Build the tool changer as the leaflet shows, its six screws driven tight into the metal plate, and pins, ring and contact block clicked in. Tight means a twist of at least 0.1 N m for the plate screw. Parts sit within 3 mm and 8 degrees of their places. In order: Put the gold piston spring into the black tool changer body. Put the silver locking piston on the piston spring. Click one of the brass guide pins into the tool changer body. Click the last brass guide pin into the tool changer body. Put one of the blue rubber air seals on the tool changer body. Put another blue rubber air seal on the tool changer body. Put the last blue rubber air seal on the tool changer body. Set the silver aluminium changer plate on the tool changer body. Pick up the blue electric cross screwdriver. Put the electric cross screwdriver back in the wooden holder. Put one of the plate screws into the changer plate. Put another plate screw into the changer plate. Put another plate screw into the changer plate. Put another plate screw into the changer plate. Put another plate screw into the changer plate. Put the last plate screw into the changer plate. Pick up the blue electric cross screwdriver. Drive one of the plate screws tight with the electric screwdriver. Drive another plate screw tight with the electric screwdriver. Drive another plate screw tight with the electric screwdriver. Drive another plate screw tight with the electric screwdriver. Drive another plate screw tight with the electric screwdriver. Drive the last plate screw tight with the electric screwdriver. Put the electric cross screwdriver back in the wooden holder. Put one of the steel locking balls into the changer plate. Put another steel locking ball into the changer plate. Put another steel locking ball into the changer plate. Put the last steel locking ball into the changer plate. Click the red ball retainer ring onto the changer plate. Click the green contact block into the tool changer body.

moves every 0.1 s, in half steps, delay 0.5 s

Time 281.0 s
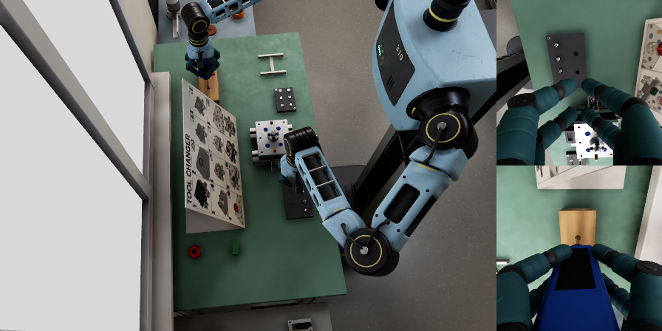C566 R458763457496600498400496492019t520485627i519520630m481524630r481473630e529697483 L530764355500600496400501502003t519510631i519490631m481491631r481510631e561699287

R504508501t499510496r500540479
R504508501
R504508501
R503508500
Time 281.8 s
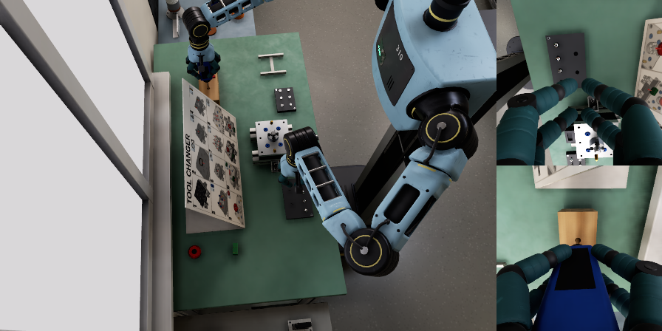C566 R458767457496600498400496492019t520485627i519520630m481524630r481473630e529699481 L530764355500600496400501502003t519510631i519490631m481491631r481510631e561699287

R503508500
R503508500
R503506500
R504506501
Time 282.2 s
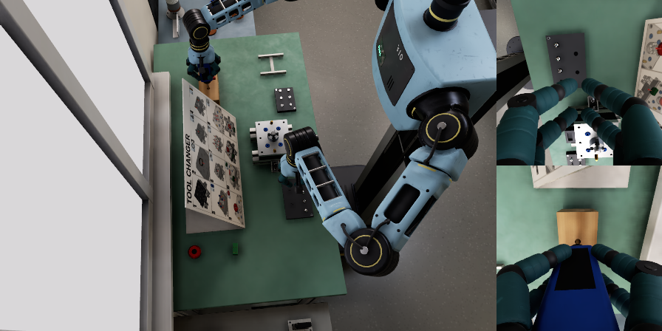C566 R458769457496600498400496492019t520485627i519520630m481524630r481473630e529700480 L530764355500600496400501502003t519510631i519490631m481491631r481510631e561699287

R503504500
R503506500
R503506500
R503506500
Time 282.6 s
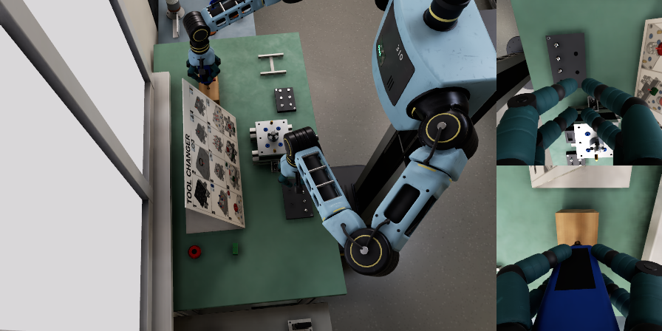C566 R458772457496600498400496492019t520485627i519520630m481524630r481473630e529700479 L530764355500600496400501502003t519510631i519490631m481491631r481510631e561699287

hold
R503496500t499509497
hold
hold
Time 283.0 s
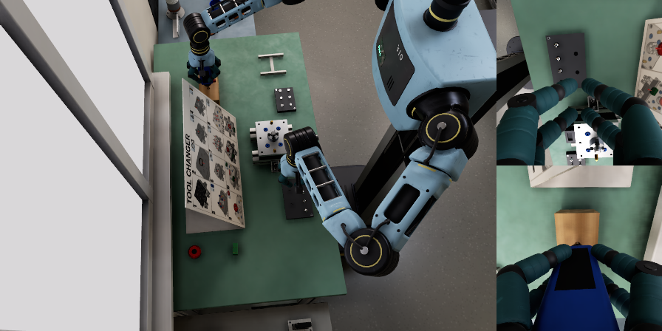C566 R458773457497600498400496492018t520485627i519520630m481524630r481473630e529701478 L530764355500600496400501502003t519510631i519490631m481491631r481510631e561699287

hold
hold
hold
R504498501t499507498i500475487m500472487r500530487
